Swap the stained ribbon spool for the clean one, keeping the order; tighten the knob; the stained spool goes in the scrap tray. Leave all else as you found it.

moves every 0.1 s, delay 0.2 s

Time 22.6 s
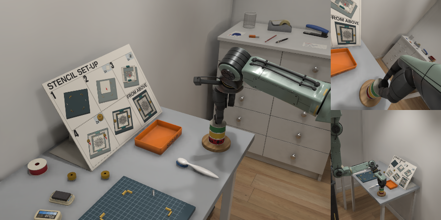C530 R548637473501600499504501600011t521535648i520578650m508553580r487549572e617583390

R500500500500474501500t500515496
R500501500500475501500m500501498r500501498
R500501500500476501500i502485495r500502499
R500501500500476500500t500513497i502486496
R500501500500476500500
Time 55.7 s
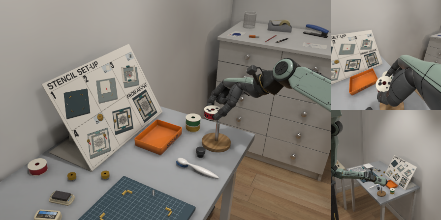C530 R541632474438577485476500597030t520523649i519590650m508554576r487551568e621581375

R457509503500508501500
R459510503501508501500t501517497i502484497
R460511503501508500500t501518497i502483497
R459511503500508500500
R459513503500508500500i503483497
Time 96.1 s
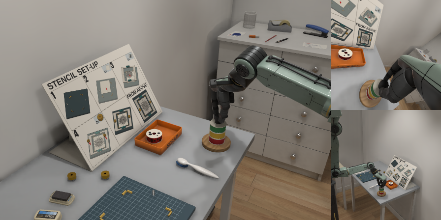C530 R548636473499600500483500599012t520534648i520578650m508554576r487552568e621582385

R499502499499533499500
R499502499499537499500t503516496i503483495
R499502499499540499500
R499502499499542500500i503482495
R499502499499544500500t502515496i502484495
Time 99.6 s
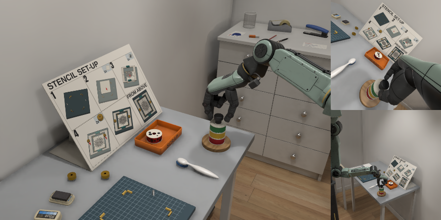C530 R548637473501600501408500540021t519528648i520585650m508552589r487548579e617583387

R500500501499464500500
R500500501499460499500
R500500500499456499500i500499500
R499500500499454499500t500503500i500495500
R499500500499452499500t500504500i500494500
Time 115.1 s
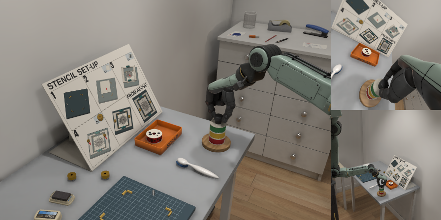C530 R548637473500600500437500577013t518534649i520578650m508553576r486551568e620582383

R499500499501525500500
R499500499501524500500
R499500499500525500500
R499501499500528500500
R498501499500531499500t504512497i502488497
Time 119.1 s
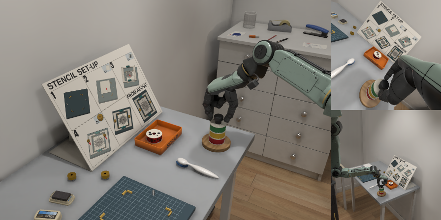C530 R548637473501600500410500543021t519528648i520584650m508553589r487548579e617583387

R500500501499464500500
R500501501499461499500
R500500500499457499500
R499500500499454499500t500503500i500495500
R499500500499452499500t500504500i501493500
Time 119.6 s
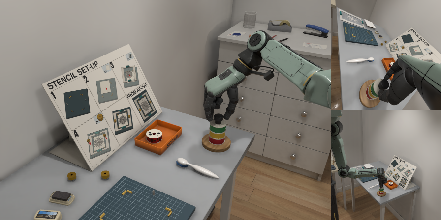C530 R547637473500600501403500476021t519528648i520584650m508553589r487548579e610582403

R500499500499462499500t500504500
R500499500499482499500t500504500
Rt500501500i500498499
Rt501510498i502487497m500499499r500500499
R501500499500512500500t502521494i504476492m500499496r500500496
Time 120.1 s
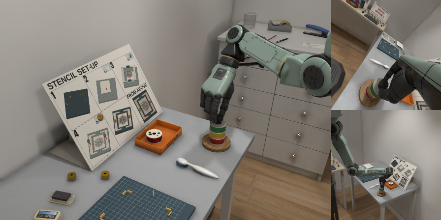C530 R547637473500600500434500424015t519532649i520579651m508553589r487548579e600577422

R501501500500532500500t503525492i505473491
R501500500500544500500t504523493i504477492m500500496r500500496
R501500500500546500500t503521494i503478493m500500496r500500497
R501500499500545500500t504518495i502480494m500500496r500500497
R501500499501542500500t504516496i501482495m500500496r500500497
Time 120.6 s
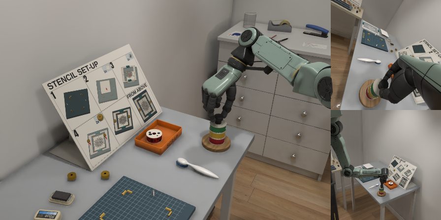C530 R547637473500600500407500464012t518533648i522577650m508552585r487548575e606580412

R501501499501538500500t505514496i502484495m500500496r500501497
R501501499501535500500t504513497i501486496m500500496r500501497
R501500499501531500500t504511498i502488497m500500496r500501497
R501500498501528500500t503510498i501489497m500501497
R501501498501528500500r500501498
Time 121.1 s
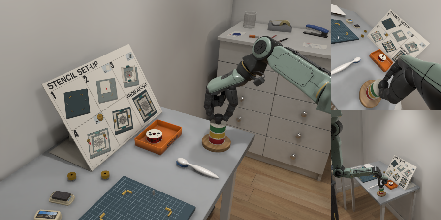C530 R547637473500600499407501536012t519533648i521577650m509552578r487549570e614583392

R501501498500527500500t503509498i501490497m500502499r500502499
R500500498500525500500
R500501498501525500500r499501499
R500501498501525500500t503512497i502487497
R500500498500524500500t503514497i502486496
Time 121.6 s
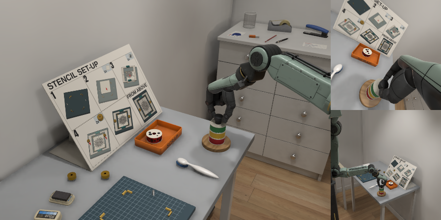C530 R548637473500600499435501576014t519533648i520577650m509554576r487551568e620582384

R500500498500525500500i502484496
R499501499500525500500
R499501499500525500500i502485496
R499501498500527499500t504512497i502486496
R499501498500530499500t504510498i502488497
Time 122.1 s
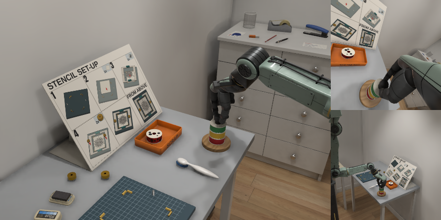C530 R548637473499600500477500597013t518533648i520577650m509554576r486551567e622582384

R499501499500531500500t504508498i502489497
R499501499500534500500i501490497
R498501499499539499500t503508498
R498501499499542499500t502510498i501489497
R498501499499544499500t502514497i502484496
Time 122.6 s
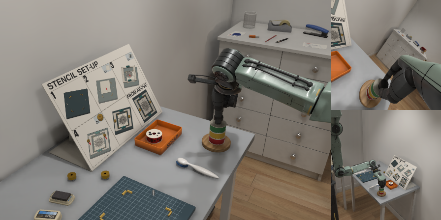C530 R548637473499600500536500593014t520533648i520578650m509554576r486551567e614583392

R498500500500541499500t502511498i502487497
R498500500500525499500t501503499i501496499
Rt501499500i500501500
hold
Rt501499500i500501500
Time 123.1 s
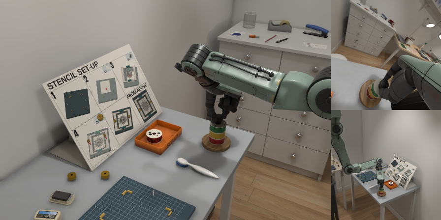C530 R548637472500600501584500554014t519533648i520579650m509554576r486551567e596580404

Rt501498500
Rt500496500i499503500
Ri499504499
Rt500498500
R500500500500490500500m500499505r500498504
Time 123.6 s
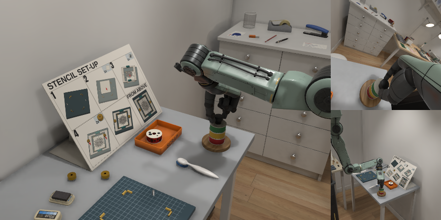C530 R548637473500600500584500554019t520530648i520582650m509554576r486551567e596580404

R500500500500472500500m500499507r501497507
R501500500500460500500m499500507r501497508
R502499499500457501500m499500507r501499507
R501499500500458501500m499499506r500500506
R500500501501462501500
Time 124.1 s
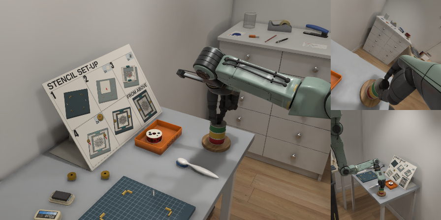C530 R548637473500600499553501585021t520528648i520585650m508554583r487548575e604582398

R500500501501466501500m500500504
R500500500501469501500
R500499500501471501500m500500502
R501499500501473501500
R501500500501475501500
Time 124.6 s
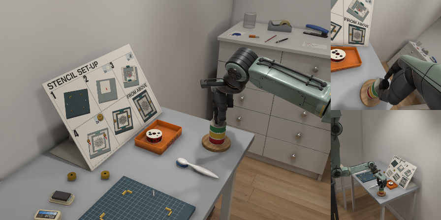C530 R548637473501600499489501599021t520528648i520585650m508553589r487548579e619582388

R500500501500475501500
R500500501500475501500
R500499501500476501500
R500499500500476500500
R500499500500476500500
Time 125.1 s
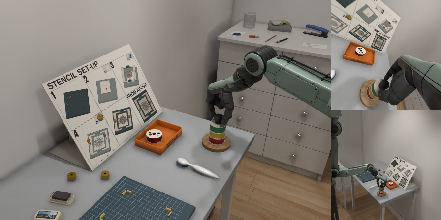C530 R548637473500600499443501582021t520528648i520585650m508552590r487548579e621582383

R500500500500475500500
R500501500500474500500
R500500501500473500500
R500500500499472500500
R499500501499469500500
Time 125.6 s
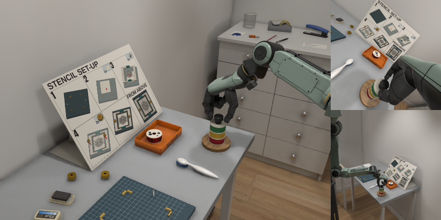C530 R548637473501600500411500546021t520528648i520585650m508552590r487548579e617582386

R500500501500465500500
R500500500500462500500
R500500500499459499500
R499500500499456499500t500501500
R499500500499453499500t500504500i501496500
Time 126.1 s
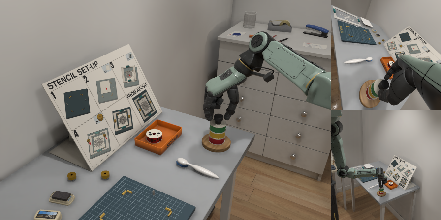C530 R547637473500600501402500483021t520528648i520585650m508552590r487548579e611582401

R500500500499456499500t500508500i501492500
R500499500499474499500t500504500i501490500
R500499499499491499500t500499500i500501500
Rt501511497i501491497m500500498r500500499
R500500499500504499500t503528491i504476491m500500496r500500496
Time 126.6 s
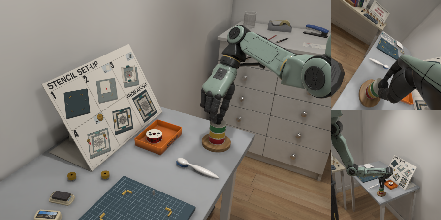C530 R547637473499600501434500425014t520532649i521579650m508552590r487548579e601577421

R500500500500521499500t505541483i507463484
R500500500500537500500m500500496r500500496
R500500500500543500500t505541483i507464484m500500496r500500497
R501500500500544500500i507464484m500500496r500500497
R500500499501543500500m500500496r500501497
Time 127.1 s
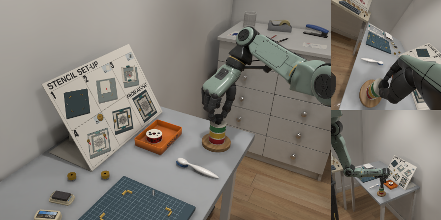C530 R547637473500600500411500454011t520534648i521577649m508552585r487548575e605580414

R500500499501541500500m500500496r500501497
R500500500501537500500
R500500499501534500500t506538484i507465485m500500497r500501497
R500500499501531500500t506537485i507466486m500501497
R500500499501528500500
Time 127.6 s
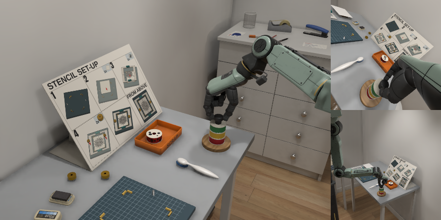C530 R548637473501600499404501529011t518535648i521577649m508552579r487549571e614583393

R500500499501526500500i506467486m500501498r500501498
R500501499501525500500t506535486i506468486m500501499r500502499
R500501499501524500500t506534487i506469487
R500501499500524499500
R500501499500525499500
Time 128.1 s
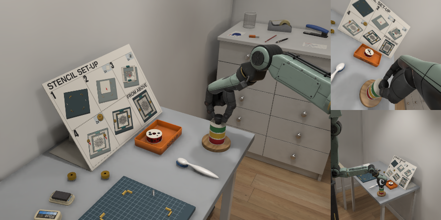C530 R548637473500600500431500573011t518535648i523577649m508554576r487552567e620582384

R500501499500525499500
R500501499500525500500
R500501499500525500500
R500501499500526499500
R500501499500527499500
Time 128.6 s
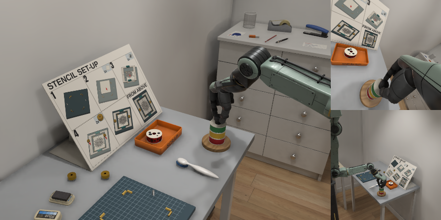C530 R548637473499600499472500596011t518535648i521577649m508554576r487552568e622582384

R500501499500527499500t507535486
R500501499500527499500
R500501499500527499500
R500501499499527499500
R500501499499528499500
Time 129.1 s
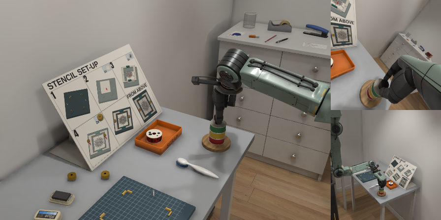C530 R548637473499600500523500597011t518535648i521577649m508554576r487552568e616583390

R500501499499528499500
R500501499499527499500
R500501499499527499500t509535486i505468487
R500501499499528499500
R500500499499521499500
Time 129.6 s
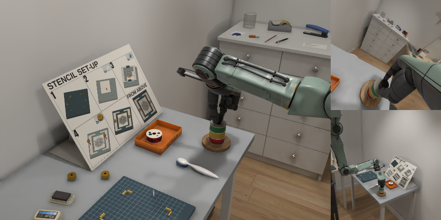C530 R548637473499600501568500573011t517535648i522577649m508554576r487552568e604582399

R500500499499510499500
hold
hold
Rt508527491i504476491
R500501499t502509498i500492498
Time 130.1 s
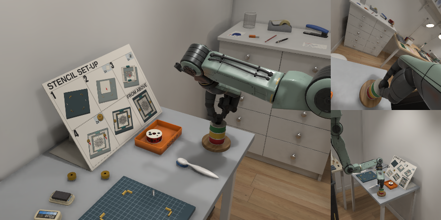C530 R548637473500600500584500554011t518535648i521577649m508554576r487552568e596580404

Rt499500500i499500500
Rt500499500i499500500
Ri500501500
Rt500499500
Rt500497500i500502500
R500498500500499501500m500500501r500500501
R500491500t501492500i499507500m500499505r500498504
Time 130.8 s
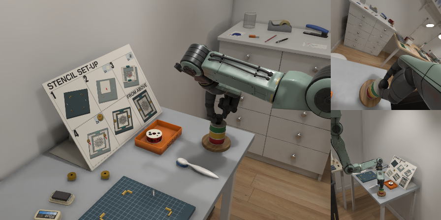C530 R548637472500600500584500554015t517533648i521580650m508554576r487552568e596580404

R500482500501500500500t502491500i499510500m500499507r500499506
R501472499505500503500t502489500i499512500m500500507r500499506
R502466497510499507500t501499500i499503500m500500507r500499506
R504473495515499510500t501498500i500503500m500500506r500498505
R505482495519499513500t500497500i500504500m500499505r500498504
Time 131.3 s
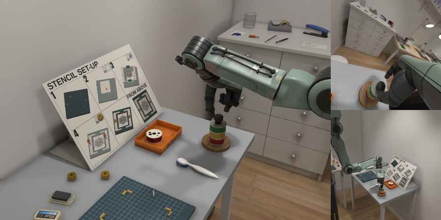C530 R548630472498600503584500555030t519523648i520591650m508553582r487551573e597581403

R505486495521498514500t500492500i500509500r500499503
R504487495521498514500t500489500i500511500
R504489495519499514500t500488500i500511500m500500501
R503490496516499512500
R502493497512499509500i500503500
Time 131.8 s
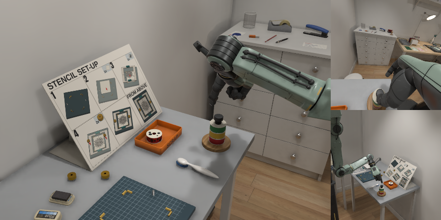C530 R549618471475590535582500557041t519515648i519600650m508552589r487549579e616583391

R501496498508499506500i500499500
Ri500499500
R500499500501500501500
hold
hold
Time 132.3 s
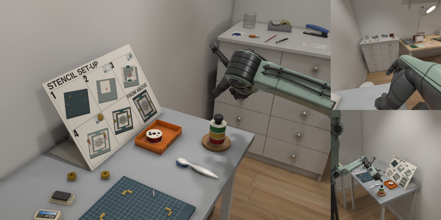C530 R550614470462577551581501559053t519507648i520606650m508552590r487549580e627582386

hold
hold
hold
hold
hold
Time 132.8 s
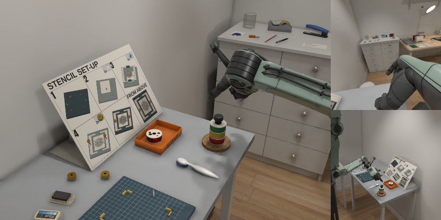C530 R550614470462577551581501559053t519507648i520606650m508552590r487549580e627582386

hold
hold
hold
hold
hold
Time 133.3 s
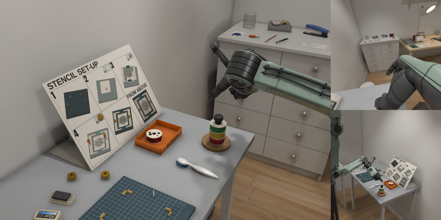C530 R550614470462577551581501559053t519507648i520606650m508552590r487549580e627582386

done
